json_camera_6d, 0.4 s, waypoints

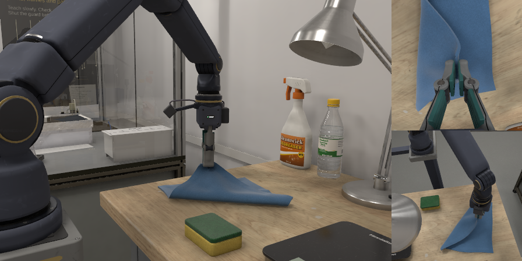R 30 71 891, 0 99 17, -10 -17 98, 4. Camera 1192, 0 -98 -18
{"arm": {"position": [0.030, 0.071, 0.891], "rotation": [-0.995, 0.014, -0.102, -0.103, -0.167, 0.981], "gripper": 0.004}}

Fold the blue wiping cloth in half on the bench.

{"arm": {"position": [0.008, 0.050, 0.944], "rotation": [-0.951, 0.055, -0.305, -0.310, -0.114, 0.944], "gripper": 0.000}}
